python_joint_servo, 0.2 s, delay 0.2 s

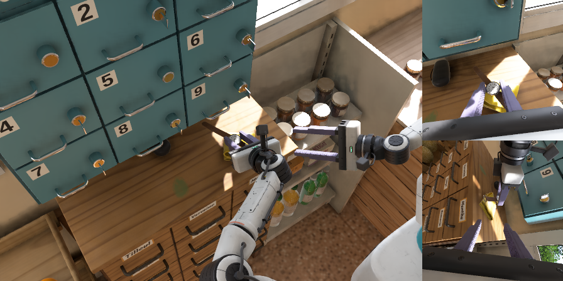R joints 114 40 -102 133 -144 55 26, 497 9 83, 76 53 -37, 54 -22 81, 60. L joints -52 138 61 113 61 -53 76, 612 149 71, 81 -13 -58, -16 -99 0, 38. Torso joints 355. Camera 75 568 1074, 47 -29 -83, -55 -84 -1
right.servo_j([1.984, 0.694, -1.782, 2.325, -2.521, 0.952, 0.446])
right.gripper.move(0.060)
left.servo_j([-0.900, 2.415, 1.066, 1.970, 1.069, -0.922, 1.335])
left.gripper.move(0.038)
torso.move(0.355)

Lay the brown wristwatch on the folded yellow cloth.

right.servo_j([1.985, 0.693, -1.781, 2.326, -2.521, 0.953, 0.447])
left.servo_j([-0.936, 2.450, 1.060, 1.963, 1.020, -0.906, 1.380])
left.gripper.move(0.034)
